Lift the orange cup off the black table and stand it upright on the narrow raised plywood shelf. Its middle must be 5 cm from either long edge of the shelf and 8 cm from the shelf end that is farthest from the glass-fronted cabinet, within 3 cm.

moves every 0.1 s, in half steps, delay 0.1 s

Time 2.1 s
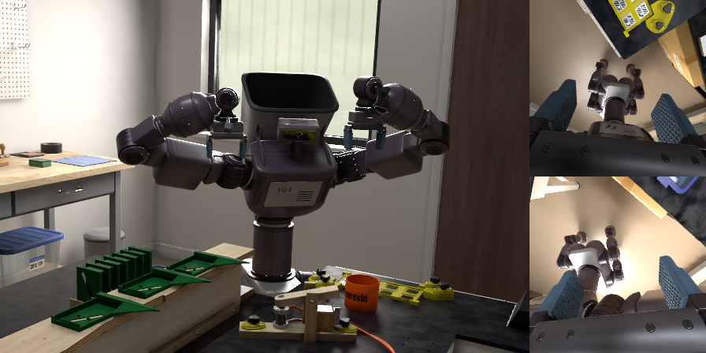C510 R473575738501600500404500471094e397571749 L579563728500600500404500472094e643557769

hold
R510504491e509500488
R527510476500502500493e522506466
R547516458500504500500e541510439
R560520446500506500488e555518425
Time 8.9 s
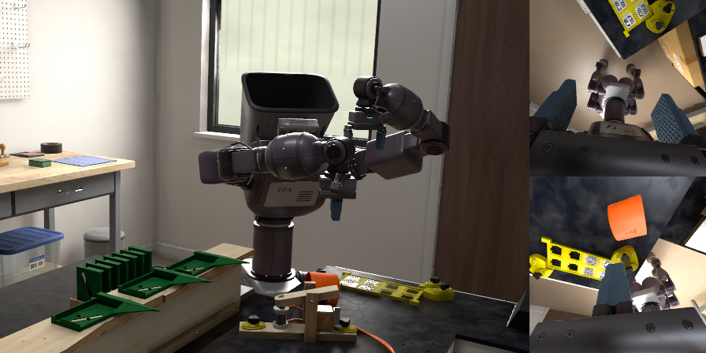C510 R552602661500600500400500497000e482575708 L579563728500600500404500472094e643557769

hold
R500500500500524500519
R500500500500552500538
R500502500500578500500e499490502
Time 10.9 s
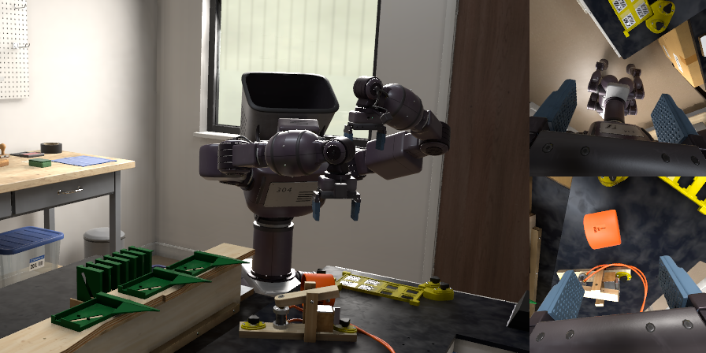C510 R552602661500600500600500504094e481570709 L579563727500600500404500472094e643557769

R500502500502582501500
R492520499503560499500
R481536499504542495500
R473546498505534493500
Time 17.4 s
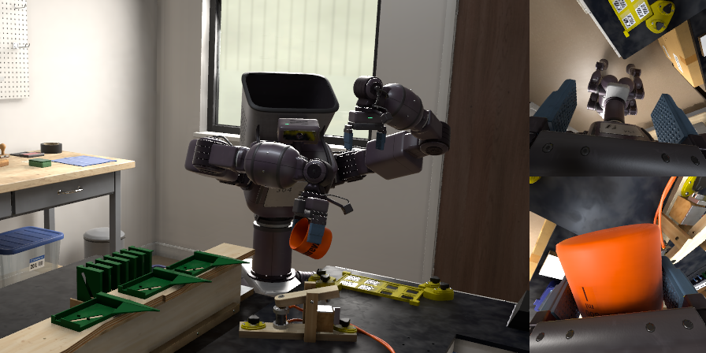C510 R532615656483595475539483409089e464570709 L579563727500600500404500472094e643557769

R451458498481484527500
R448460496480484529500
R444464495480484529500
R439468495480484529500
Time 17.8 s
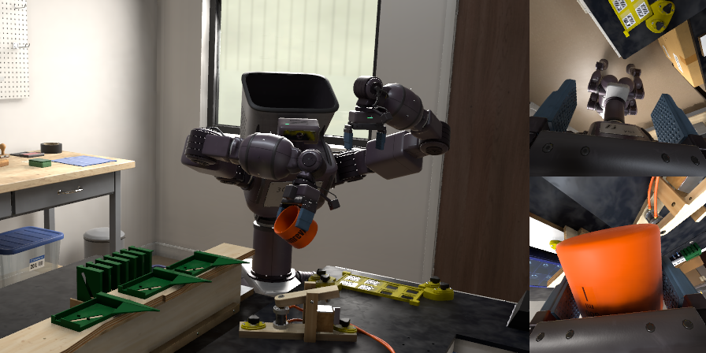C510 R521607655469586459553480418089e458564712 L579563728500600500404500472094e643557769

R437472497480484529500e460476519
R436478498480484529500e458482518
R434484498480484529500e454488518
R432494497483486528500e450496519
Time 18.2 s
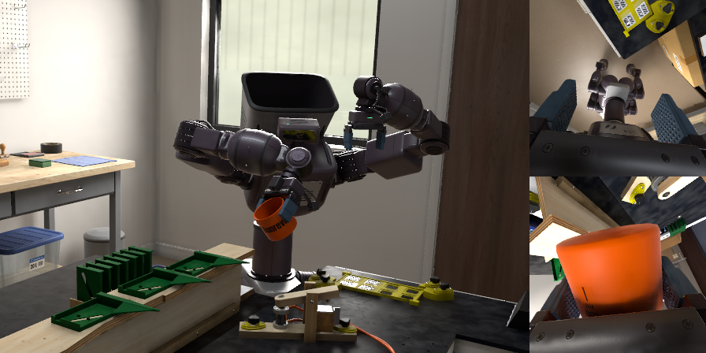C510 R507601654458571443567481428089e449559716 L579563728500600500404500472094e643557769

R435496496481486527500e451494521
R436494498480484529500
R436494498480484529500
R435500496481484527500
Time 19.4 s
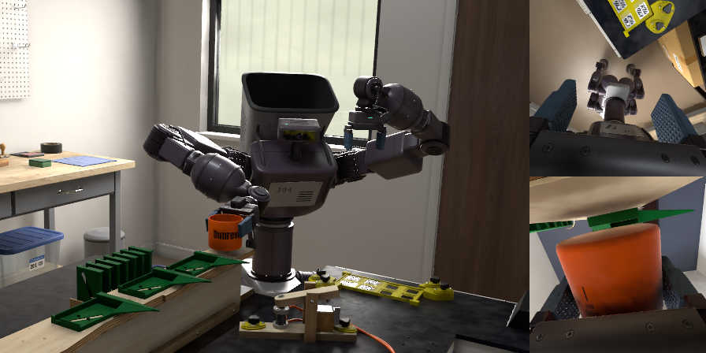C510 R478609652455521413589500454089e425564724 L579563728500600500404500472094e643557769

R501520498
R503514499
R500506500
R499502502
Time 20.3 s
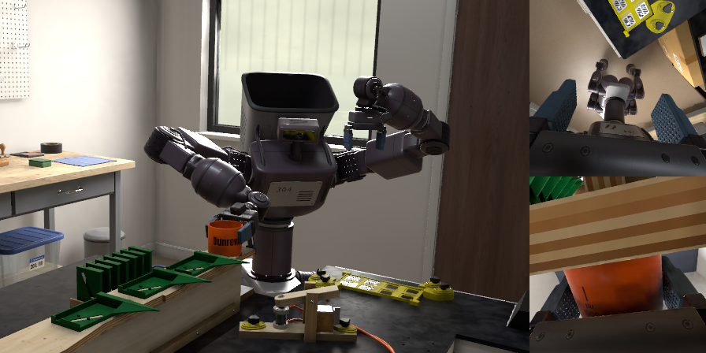C510 R478613652455521413589500454089e426566723 L579563728500600500404500472094e643557769

hold
hold
R501500503
R506496511
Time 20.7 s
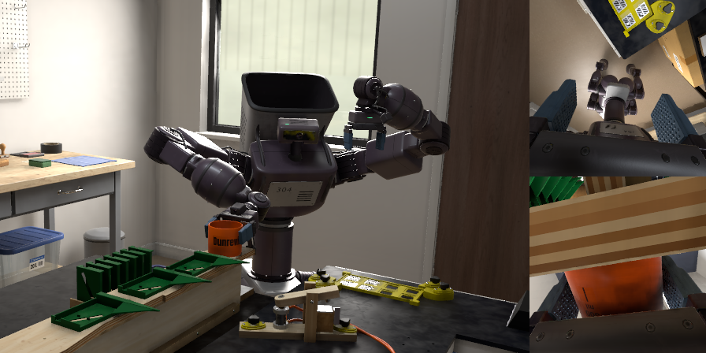C510 R478613652455521413589500454094e426566723 L579563728500600500404500472094e643557769

R513494522
R520490536
R526486549
R530476559e508482501
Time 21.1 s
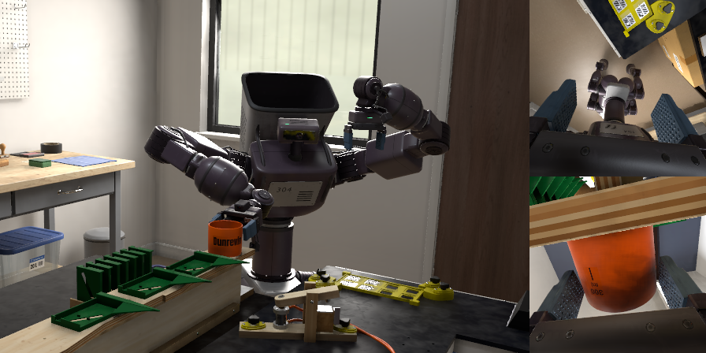C510 R481611658455521413589500454094e427565723 L579563728500600500404500472094e643557769

R533466563e510476502
R529446552e510472506
R521432539500500500500e504470512
R513432527
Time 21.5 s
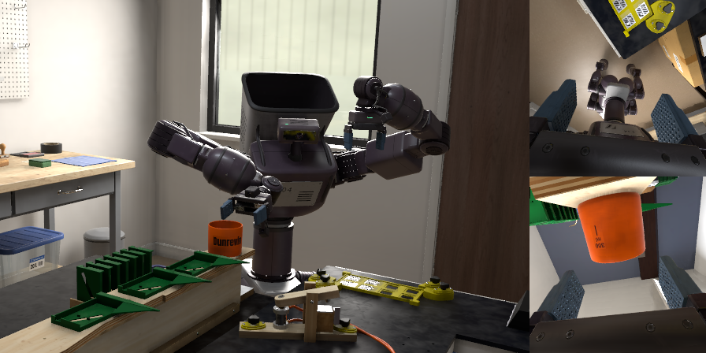C510 R488602670456521413589500454094e428561724 L579563728500600500404500472094e643557769

R510446519
R505472509
R501490503
hold
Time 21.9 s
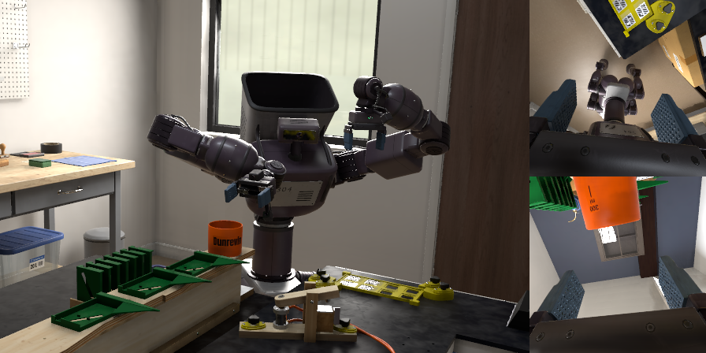C510 R489593674456521413589500455094e428556726 L579563728500600500404500472094e643557769

hold
hold
hold
hold
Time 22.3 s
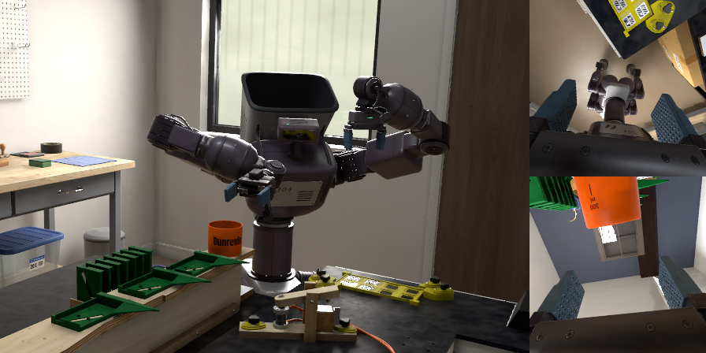C510 R489593674456521413589500455094e428556726 L579563728500600500404500472094e643557769

hold
hold
hold
hold
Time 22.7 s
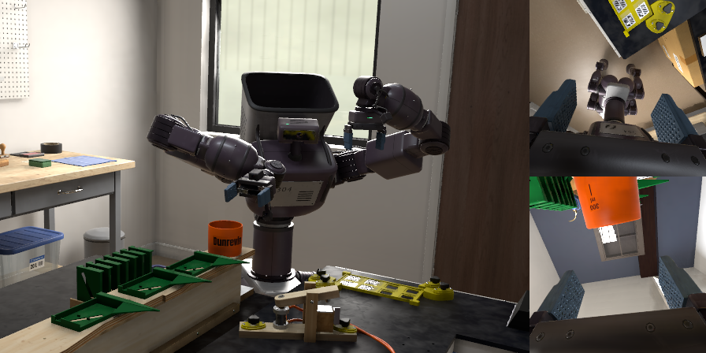C510 R489593674456521413589500455094e428556726 L579563728500600500404500472094e643557769

hold
hold
hold
hold
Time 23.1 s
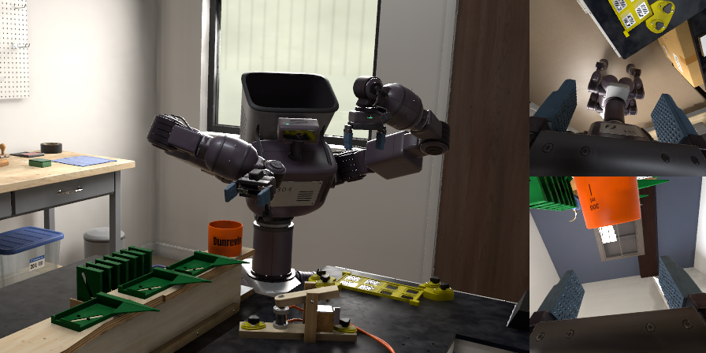C510 R489593674456521413589500455094e428556726 L579563728500600500404500472094e643557769

done
